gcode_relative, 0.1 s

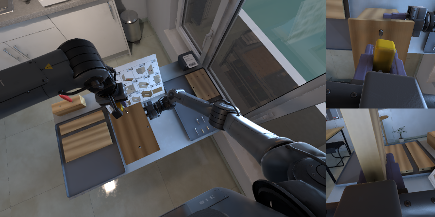R 466 38 207, 0 100 1, 100 0 0, 20. L 464 57 426, 0 0 -100, -14 -99 0, 26. Base. Camera 209 -21 959, 30 -13 -94, -40 -92 0

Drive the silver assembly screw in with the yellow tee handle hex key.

T1 G91 G1 X0.0 Y0.0 Z0.0 A0.0 B0.0 C0.0 S0.3
T2 G91 G1 X-0.4 Y-0.5 Z-0.7 A0.0 B0.0 C0.0 S0.0
